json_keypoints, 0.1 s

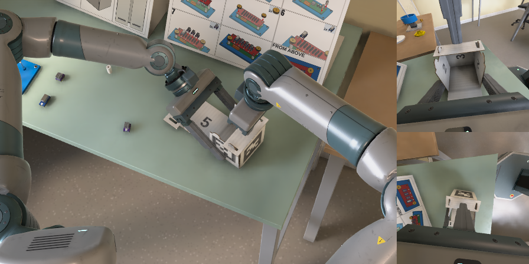R 559 63 120, 1 18 -98, -100 1 -1, 0. L 561 101 17, -1 -79 -62, -100 0 1, 93. Base. Camera 53 -283 1284, 33 32 -89, 62 -79 -5
{"right": {"points": [558.0, 42.2, 238.1, 569.3, 63.3, 120.1, 549.3, 63.6, 119.9]}, "left": {"points": [561.3, 195.4, 91.1, 504.2, 101.0, 17.8, 616.9, 100.8, 16.8]}, "base": [0.0, 0.0, 0.000]}

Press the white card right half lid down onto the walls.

{"right": {"points": [556.8, 26.6, 236.8, 588.4, 64.0, 123.4, 529.7, 64.9, 122.5]}, "left": {"points": [561.8, 194.8, 90.6, 504.4, 100.5, 17.2, 616.9, 100.3, 15.8]}, "base": [0.0, 0.1, 0.000]}
